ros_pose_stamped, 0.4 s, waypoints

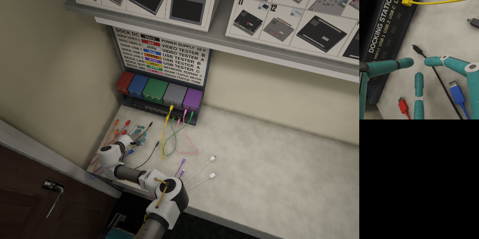R 684 39 51, 78 -11 -61, -61 8 -79, 20, tips 0 -17 199, 15 8 200, -14 8 200. Base. Camera 300 -313 1097, 44 15 -88, 34 -94 1
pose: {position: {x: 0.6837, y: 0.0387, z: 0.0506}, orientation: {x: -0.591, y: 0.676, z: -0.332, w: 0.289}}
gripper: {position: 0.0204}
thumb: {thumb_x: 0.0000, thumb_y: -0.0167, thumb_z: 0.1992}
index: {index_x: 0.0147, index_y: 0.0081, index_z: 0.1999}
middle: {middle_x: -0.0141, middle_y: 0.0082, middle_z: 0.1996}
base: {forward: 0.0000, left: 0.0000, turn_left: 0.000}

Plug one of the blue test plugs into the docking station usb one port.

pose: {position: {x: 0.7345, y: 0.0267, z: 0.0137}, orientation: {x: -0.586, y: 0.681, z: -0.334, w: 0.287}}
thumb: {thumb_x: 0.0000, thumb_y: -0.0165, thumb_z: 0.1998}
index: {index_x: 0.0147, index_y: 0.0080, index_z: 0.1999}
middle: {middle_x: -0.0144, middle_y: 0.0082, middle_z: 0.1996}
